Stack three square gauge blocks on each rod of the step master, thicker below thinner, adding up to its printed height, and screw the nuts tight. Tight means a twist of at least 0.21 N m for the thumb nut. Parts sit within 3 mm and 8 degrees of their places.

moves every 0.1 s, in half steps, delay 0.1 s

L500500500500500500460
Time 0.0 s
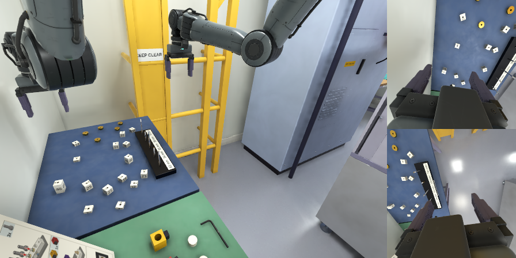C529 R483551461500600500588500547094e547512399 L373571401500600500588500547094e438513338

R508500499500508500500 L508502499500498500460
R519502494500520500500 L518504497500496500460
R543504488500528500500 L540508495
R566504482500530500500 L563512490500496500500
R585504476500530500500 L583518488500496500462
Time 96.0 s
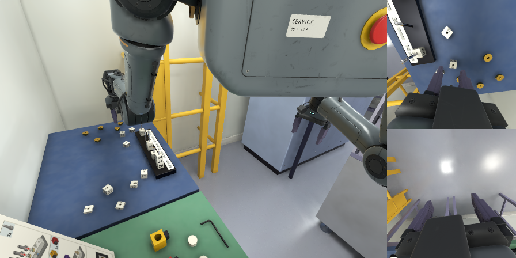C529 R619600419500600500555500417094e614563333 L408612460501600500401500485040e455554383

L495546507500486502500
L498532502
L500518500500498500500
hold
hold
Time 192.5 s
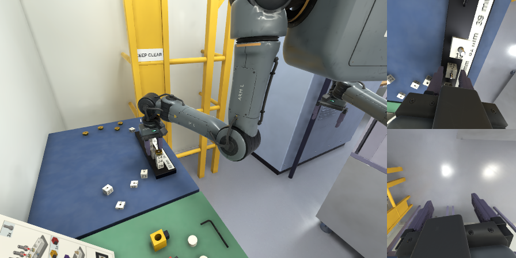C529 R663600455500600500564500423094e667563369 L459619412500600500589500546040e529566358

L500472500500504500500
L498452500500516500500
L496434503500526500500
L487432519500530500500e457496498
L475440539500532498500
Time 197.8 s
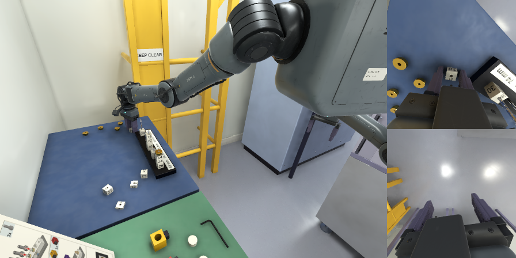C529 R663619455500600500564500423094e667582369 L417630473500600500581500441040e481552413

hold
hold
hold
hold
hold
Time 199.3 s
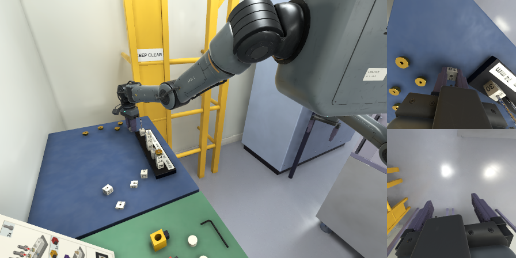C529 R663619455500600500564500423094e667582369 L417627473499600500581501441023e482554412

L500474500
L498482500
L498488500
L500494500
hold
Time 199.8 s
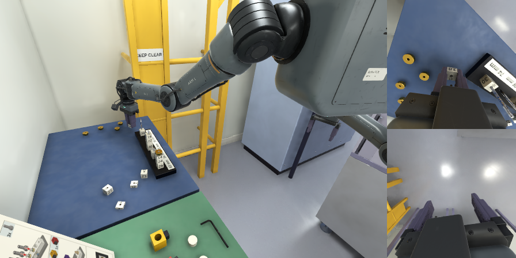C529 R663619455500600500564500423094e667582369 L417622473499600500581501441023e482555411

hold
hold
R500496500 L500496500
R500488500e500486500 L500488500e498484502
R500474500e498472498 L500474500e499468504
R498462500e498462500 L498460500e498458502
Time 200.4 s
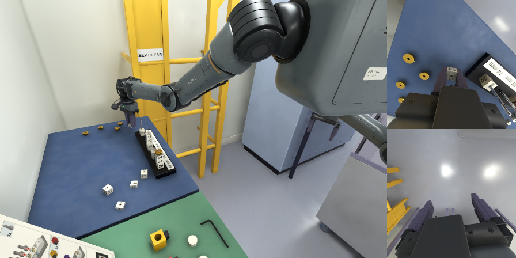C529 R663617455500600500564500423094e667579369 L417620473500600500581500441023e482552412

R498454500e502458502 L500452500e500458500
R500448500e505456503 L500448500e500458500
R502450500e502458502 L500452500e500458500
R500456500e500460500 L500456500e498458500
R500462500e500460500 L500460500e498458500
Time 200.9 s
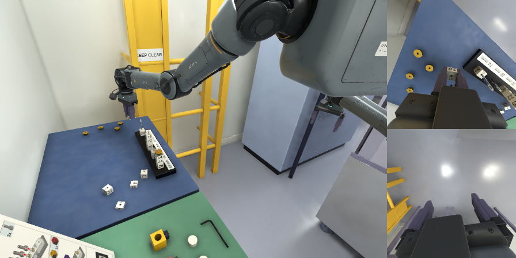C529 R663604455500600500564500423094e668567369 L417607473500600500581501441023e483541411

R500460500e500460500 L500458500e498458500
R500458500e500460500 L500458500e498458500
R498460500e500460500 L500460500e498458502
R500460500e500460500 L500458498e500458502
R500460500e498460500 L500460500e498458500
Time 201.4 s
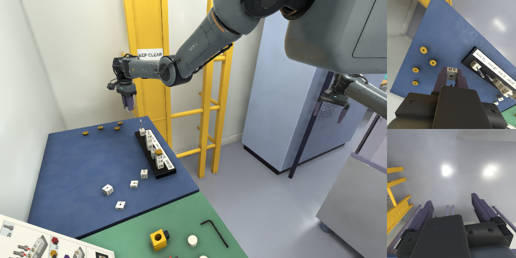C529 R663592455500600500564500423094e668555369 L417595473500600500581500441023e483529411

R500462500e498460498 L500464500e498456500
R500470500e495460497 L500470500e498454502
R500482500e495472497 L500480502e498468502
hold
hold
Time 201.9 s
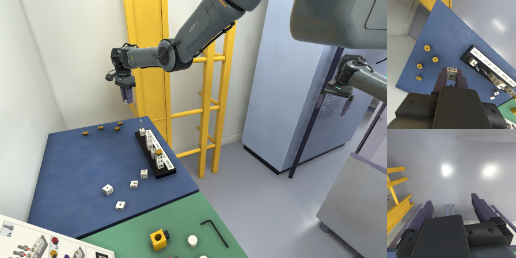C529 R663585456500600500564500423094e667547369 L417588473500600500581500441023e482520412

hold
hold
hold
L508502490500508498500
L516506479500516498500
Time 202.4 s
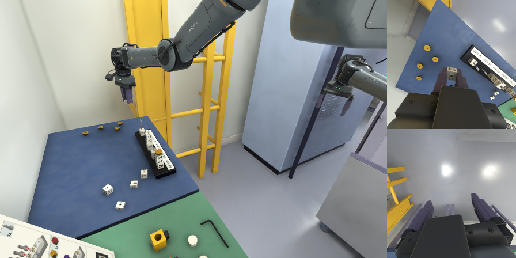C529 R663585456500600500564500423094e667547369 L417588473500600500579500439023e483521411

L533516459500520500500
L547522444500520500500
L556528430498520500500
L559528426498520500500
L560532428500518498500
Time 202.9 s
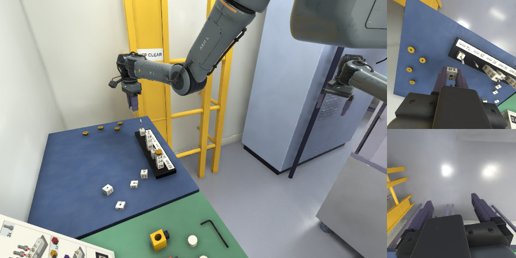C529 R663585455500600500564500423094e667547369 L430594457499600500566500425023e497539395

L556536432500518498500
L546538442500520500500
L536542455500520500500
L523540471500520500500
L514536485500518500500
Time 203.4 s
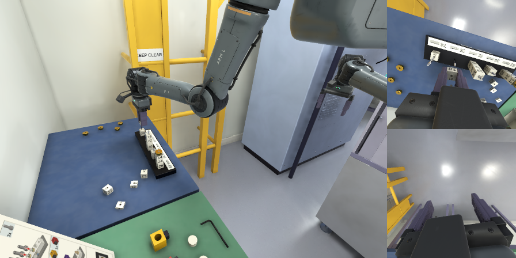C529 R663585455500600500564500423094e667547369 L442605442500600500550500414023e510547383

L505526495500510498500
L502518498
hold
hold
hold
L500500500
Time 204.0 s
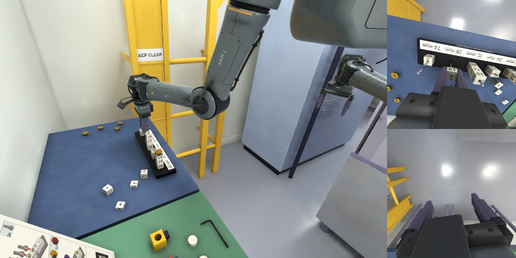C529 R663585455500600500564500423094e667547369 L443609442501600500547500412023e510547382

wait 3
L500500500
L500504502500500502500
L500508502
L500510500
L500510500
L500510500
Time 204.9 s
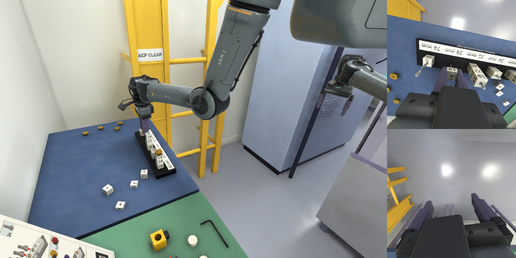C529 R663585455500600500564500423094e667547369 L443611442500600500547500412023e510547382

L500508500
hold
hold
hold
L500510500
L500522500
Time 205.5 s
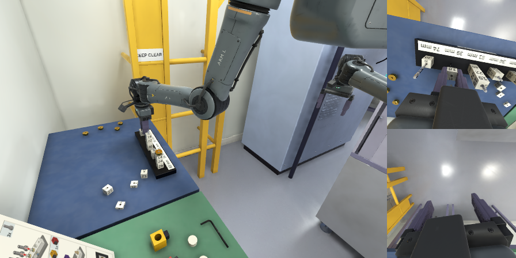C529 R663585455500600500564500423094e667547369 L443612442500600500547500412023e510547382

L500534500
L498540500
L500536500
L500528500
L500520500
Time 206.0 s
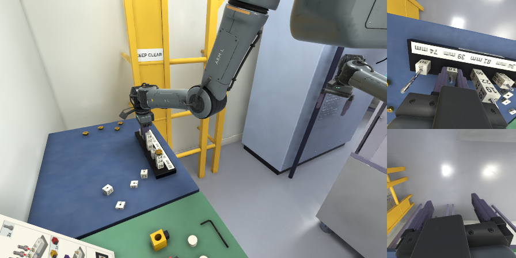C529 R663585455500600500564500423094e667547369 L443622442500600500547500412023e507546382

L500510500
L500504500
hold
hold
L500500500500500500517
hold
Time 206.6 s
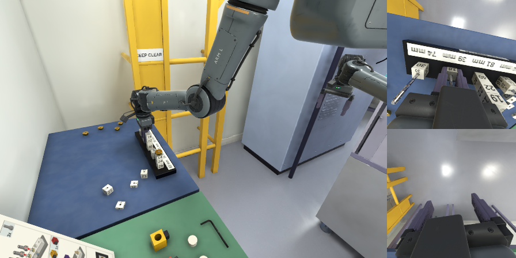C529 R663585455500600500564500423094e667547369 L443624442500600500547500412023e507546382

hold
hold
hold
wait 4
L500494500
L500484500
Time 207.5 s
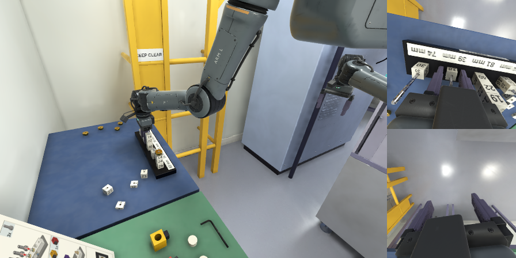C529 R663585455500600500564500423094e667547369 L443624442500600500547500412040e507546382

L500474500
L500468500
L500472500
L500480500500498500500
L500490500500486500500
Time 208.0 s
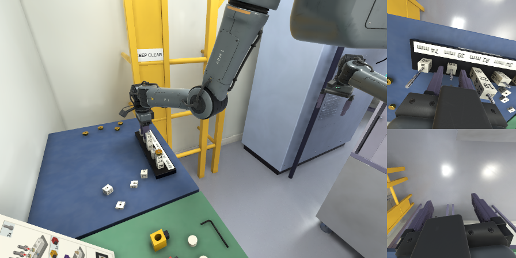C529 R663585455500600500564500423094e667547369 L443617442500600500547500412040e509547381

L500498500500466498500
L500500502500436498500
L500500500500412500500
L500500500498402500500
L500500500498402500500
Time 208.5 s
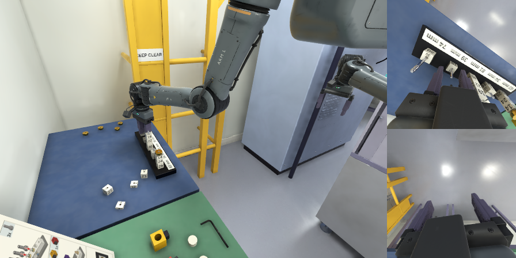C529 R663585455500600500564500423094e667547369 L443616442500600500587500450040e510547384

L500500500500426500500
L502498500500456500500
L500488500500478500500
L498472500
L499448492498498500500
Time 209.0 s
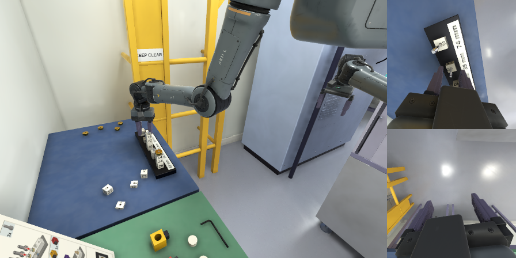C529 R663585455500600500564500423094e667547369 L443614442500600500600500499040e511547385

L501428484498498500500
L501428473500498500500
L503440461
L502458445500498500500e502506459
L504478432
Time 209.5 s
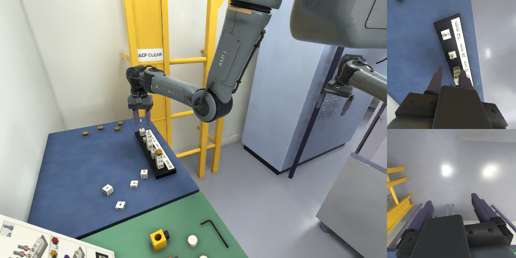C529 R663585456500600500564500423094e667547369 L443597435500600500600500501040e512549375

L505502418
L505520406500498498500
L504530402
L504534404498498500500
L504538404498498500500
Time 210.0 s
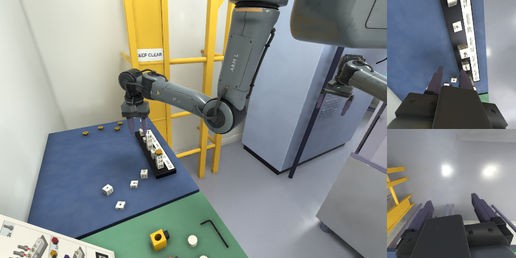C529 R663585455500600500564500423094e667547369 L444600410500600500600500502040e523551365

L504538402500498500500
L503540406500498500500
L504544412498498500500
L502544426498498500500
L503544440500496502500
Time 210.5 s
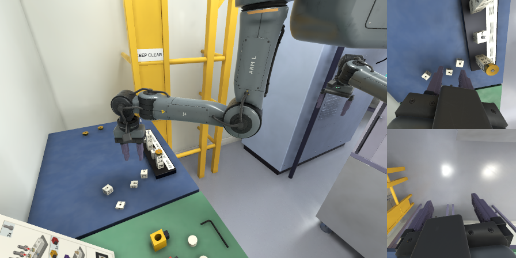C529 R663585455500600500564500423094e667547369 L445612384501600500600499504040e533551365

L503544461
L502540477498498500500
L498528490
L497516496
L500508500
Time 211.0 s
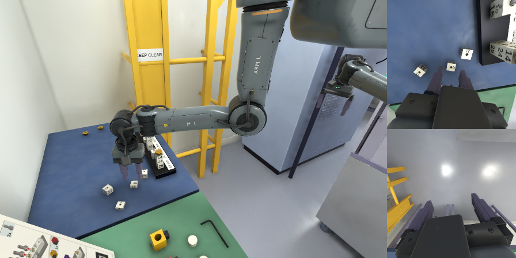C529 R663585455500600500564500423094e667547369 L445622376500600500600500506040e534551367

hold
hold
hold
hold
L500510500
L500522500
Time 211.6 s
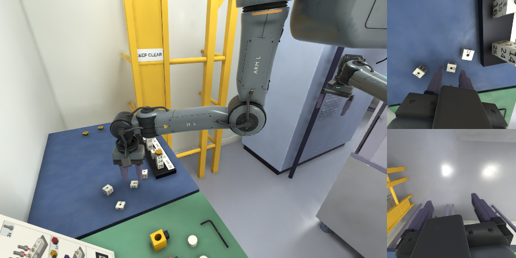C529 R663585455500600500564500423094e667547369 L446623376500600500600500506040e534551368

L500530500
L500532500
L500524500
L500514500
L500506500
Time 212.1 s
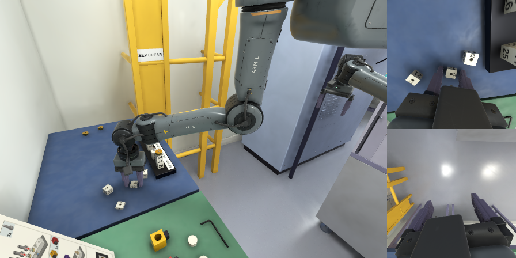C529 R663585455500600500564500423094e667547369 L446630376500600500600500506040e532551369

hold
hold
hold
hold
L500500500500500500460
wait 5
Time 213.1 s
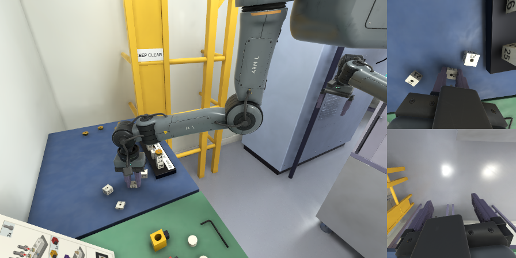C529 R663585455500600500564500423094e667547369 L446630376500600500600500506023e532551369

hold
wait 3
L500494500
L500482500500504500500
L500464510500512500500
L499444527502524500500
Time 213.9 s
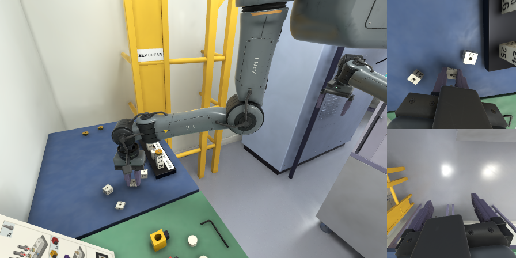C529 R663585455500600500564500423094e667547369 L446626377500600500600500502023e533551368

L497434547502530500500
L496436566500532498500
L497442580500532498500
L496448586500532500500
L497454590500532500500
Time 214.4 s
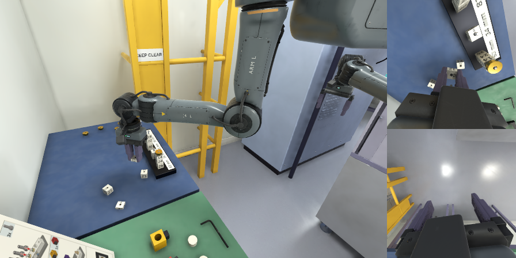C529 R663585455500600500564500423094e667547369 L445609396500600500596500472023e530551365

L497458592502532500500
L495458593502532500500
L495458593500532500500
L495462591500532500500
L497468590502532500500
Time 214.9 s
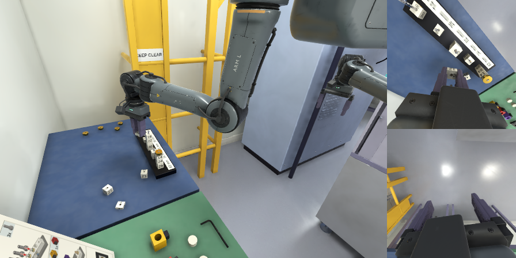C529 R663585455500600500564500423094e667547369 L444598421500600499583500444023e519550372

L495482584502532500500
L496502574500530500500
L497524560500532500500
L500542543502532500500
L501550526502532500500
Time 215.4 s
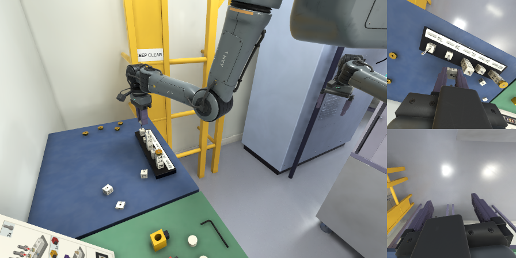C529 R663585456500600500564500423094e667547369 L443601440500600500561500421023e512548381

L500548512500532500500
L499536504500524500500
L500522500
L500512500
L500506500500502500500
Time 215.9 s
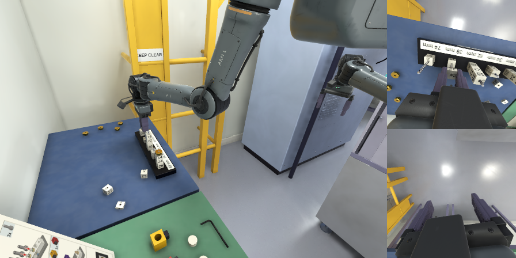C529 R663585455500600500564500423094e667547369 L443609442500600500547500412023e510547382

hold
hold
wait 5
L500504500
L500508500
L500510500
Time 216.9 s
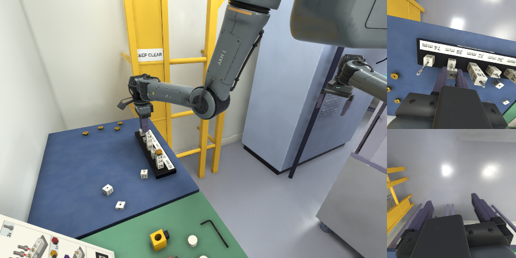C529 R663585455500600500564500423094e667547369 L443610442500600500546500411023e510547382

L500510500
L500510500
L500508500
hold
L500500500
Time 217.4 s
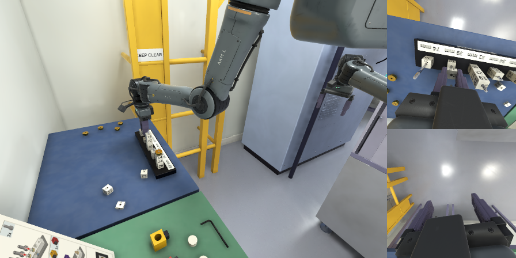C529 R663585455500600500564500423094e667547369 L443613442500600500546500411023e510547382

hold
hold
L500512500
L500524500
L500528500
L498526500e503500506
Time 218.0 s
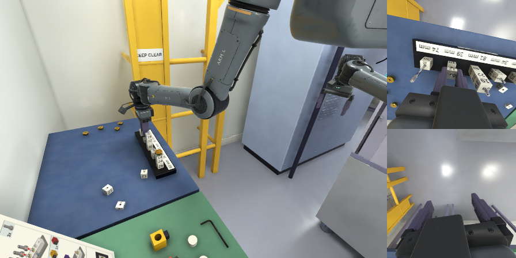C529 R663585455500600500564500423094e667547369 L443616442500600500546500411023e509547382

L500520500
L500514500
hold
L500500500
hold
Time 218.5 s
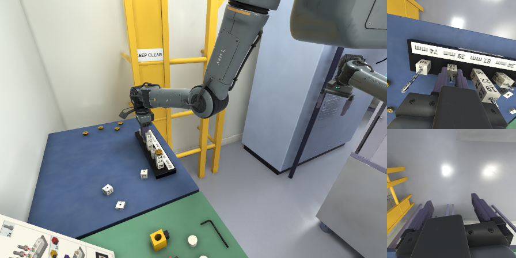C529 R663585455500600500564500423094e667547369 L443620442500600500546500411023e509547383

hold
L500500500500500500517
hold
hold
hold
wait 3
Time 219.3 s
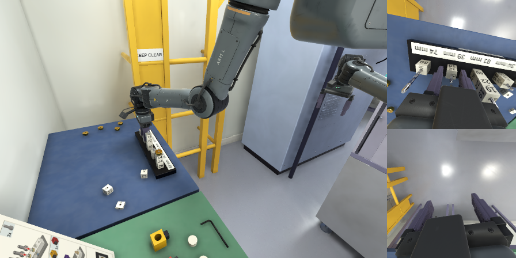C529 R663585455500600500564500423094e667547369 L443620442500600500546500411040e509547383

hold
L500498500
L500488500
L500476500
L500470500
L500472500500496500500
L500484500500484500500
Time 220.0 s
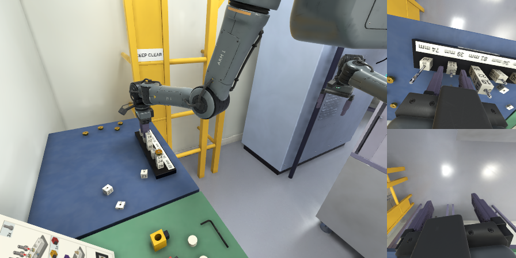C529 R663585455500600500564500423094e667547369 L443614442500600500547500412040e510547383

L500496500500466500500
L500500500500438500500
L500500500500414500500
L502500500500404500500
L502500502500406500500
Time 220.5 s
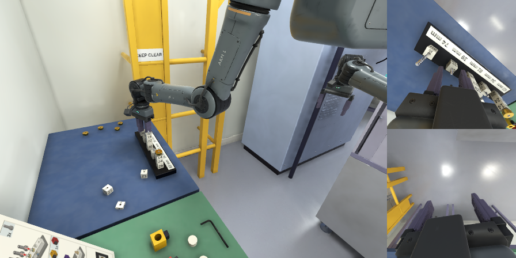C529 R663585455500600500564500423094e667547369 L443614442500600500591500458040e511547384

L500500500500428500500
L498498500500456500500
L500488500498478500500
L500472498
L498448488
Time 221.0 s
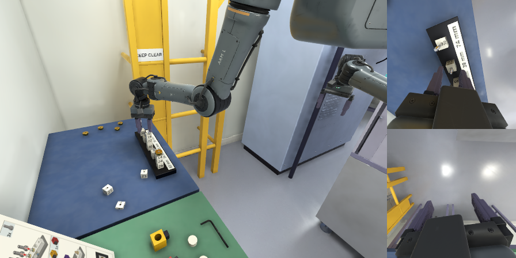C529 R663585456500600500564500423094e667547369 L443610442500600500600500497040e511547385

L500430478
L499434460
L497448442
L497474419
L498500405
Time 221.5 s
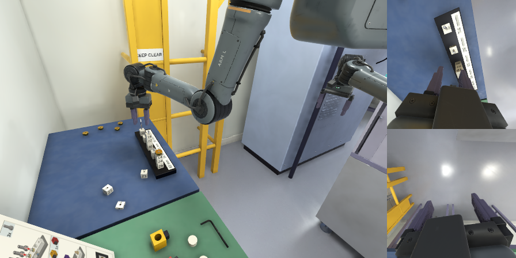C529 R663585456500600500564500423094e667547369 L442595428499600500600501496040e512549373

L499520398
L497528399
L497532399
L497532399
L499532398
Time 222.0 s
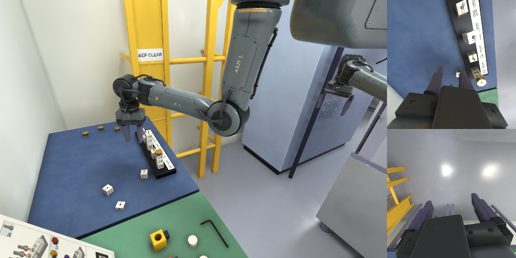C529 R663585455500600500564500423094e667547369 L442603400500600500600500496040e524551365

L498532401
L498532401
L498532401500500500500
L498532401
L498534405
